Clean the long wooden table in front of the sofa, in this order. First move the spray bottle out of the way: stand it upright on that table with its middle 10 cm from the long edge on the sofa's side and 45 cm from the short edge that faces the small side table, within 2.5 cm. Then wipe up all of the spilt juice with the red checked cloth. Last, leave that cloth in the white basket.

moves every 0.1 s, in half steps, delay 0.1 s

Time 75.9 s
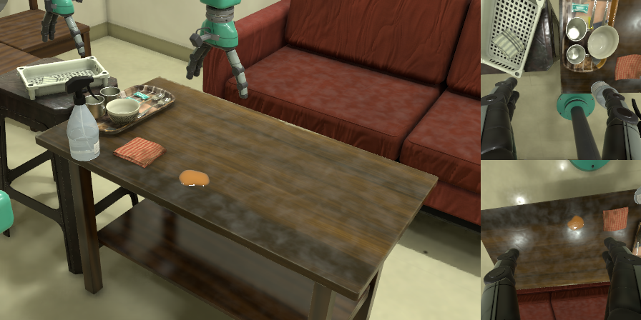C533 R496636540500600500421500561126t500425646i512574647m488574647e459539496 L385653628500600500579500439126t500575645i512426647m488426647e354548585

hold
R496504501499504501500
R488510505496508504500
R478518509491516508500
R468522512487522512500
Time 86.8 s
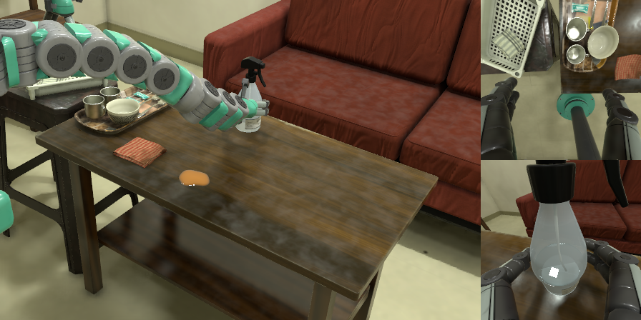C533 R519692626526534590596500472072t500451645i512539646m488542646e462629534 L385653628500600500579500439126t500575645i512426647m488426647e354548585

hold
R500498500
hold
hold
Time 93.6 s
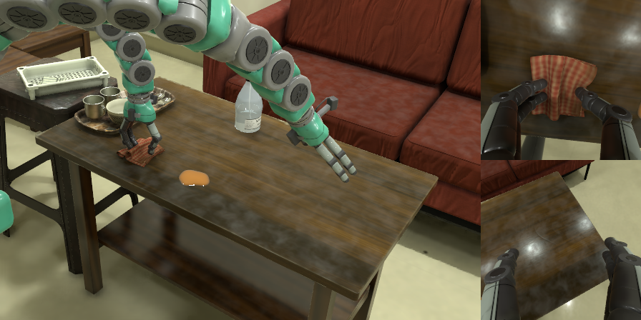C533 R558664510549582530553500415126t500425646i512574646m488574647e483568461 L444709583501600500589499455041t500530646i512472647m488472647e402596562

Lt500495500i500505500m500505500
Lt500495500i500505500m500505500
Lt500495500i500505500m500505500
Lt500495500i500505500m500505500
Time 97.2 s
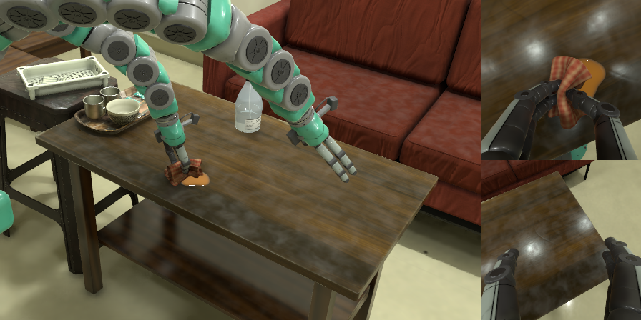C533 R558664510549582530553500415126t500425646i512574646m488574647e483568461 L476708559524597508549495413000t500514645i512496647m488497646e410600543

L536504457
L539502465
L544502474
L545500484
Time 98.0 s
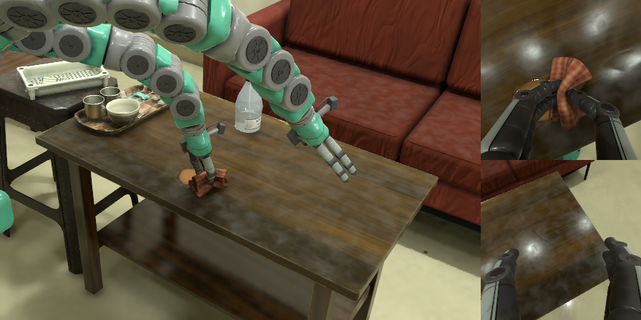C533 R558664510549582530553500415126t500425646i512574646m488574647e483568461 L492708550524597508549495413000t500514645i512496647m488498646e419613536

L487500546
L475500541m500520488
L463500533e476474527
L453502526e473468521
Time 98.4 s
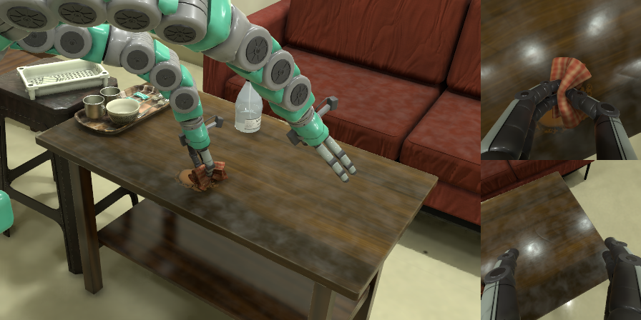C533 R558664510549582531553500415126t500425646i512574646m488574647e483568461 L489708559525597508549495413000t500514645i512496647m488498646e417613542

L451500517
L450502504
L460502488
R500500500 L472500469
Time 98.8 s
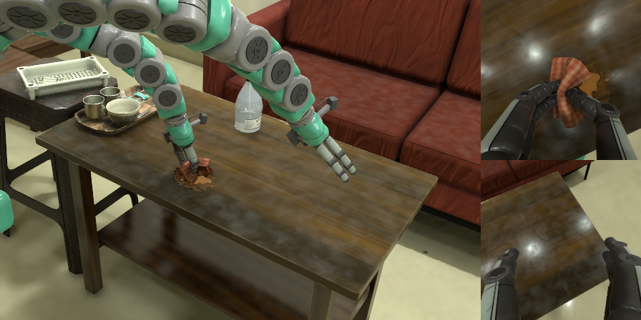C533 R558664510549582531553500415126t500425646i512574646m488574647e483568461 L479708561525596508549495413000t500514645i512496647m488498645e412605544

L494502457
L514500453
L528502456
L536502462
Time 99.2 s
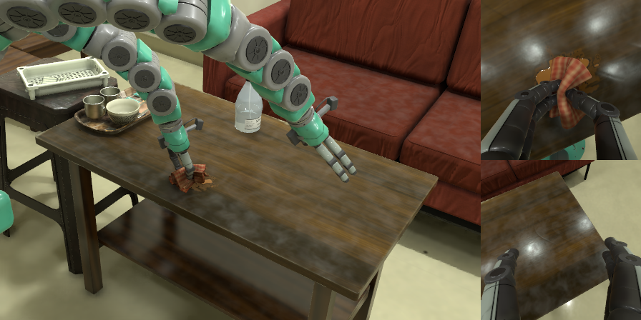C533 R558664510549582530553500415126t500425646i512574646m488574647e483568461 L479708552525597508549495413000t500514645i512496647m488498646e412602538

L541502477
L542502492
L533502513
L517502531
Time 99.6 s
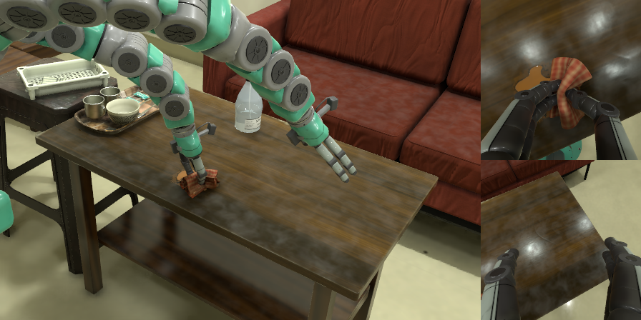C533 R558664510549582530553500415126t500425646i512574646m488574647e483568461 L487708549524597508549495413000t500514645i512496647m488498646e416607536

L493500541
L472502541
L460500530
L461500516
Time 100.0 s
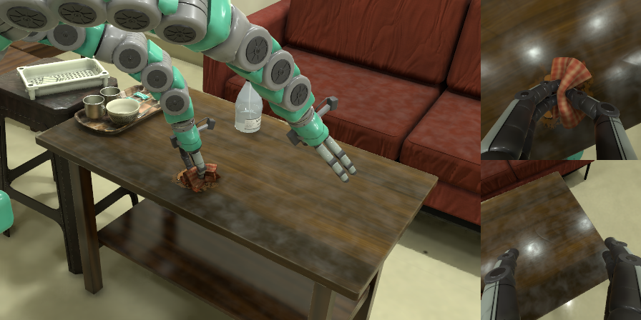C533 R558664510549582531553500415126t500425646i512574646m488574647e483568461 L484708556525597508549495413000t500514645i512496647m488498645e415608540

L469500493
L486500478
L509502465
L530502465
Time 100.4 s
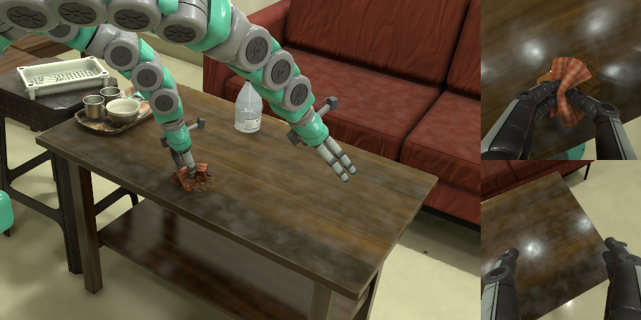C533 R558664510549582531553500415126t500425646i512574646m488574647e483568461 L479708554525597508549495413000t500514645i512496647m488498646e412602539

L544502471
L549502483
L548504503
L540506521
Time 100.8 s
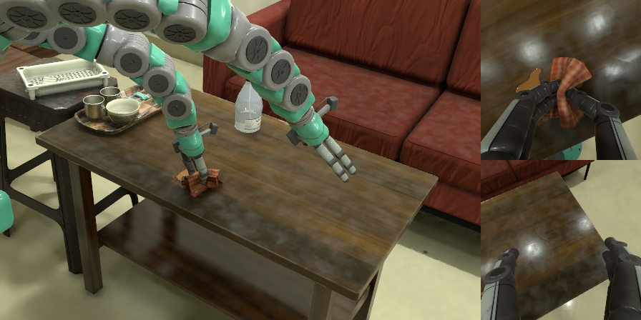C533 R558664510549582530553500415126t500425646i512574646m488574647e483568461 L487708549524597508549495413000t500514644i512496647m488498646e417608536

L523506535
L505506544
L486502550e484502536
L473502548
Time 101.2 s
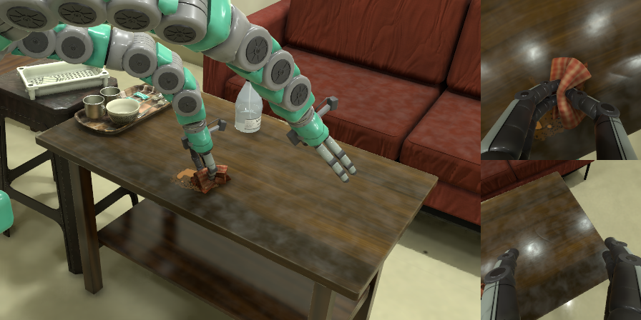C533 R558664510549582530553500415126t500425646i512574646m488574647e483568461 L492709556524597507549495413000t500514644i512496647m488499645e418615540

L465502542
L457502533
L451502520
L447504507
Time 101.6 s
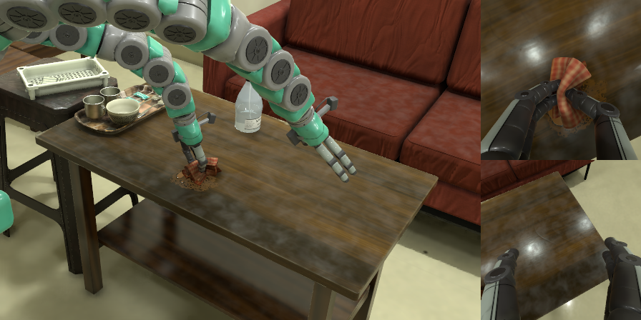C533 R558664510549582531553500415126t500425646i512574646m488574647e483568461 L484709563525596508549494413000t500514644i512496647m488498645e414610546

L459502491
L470502478
L485502484
hold
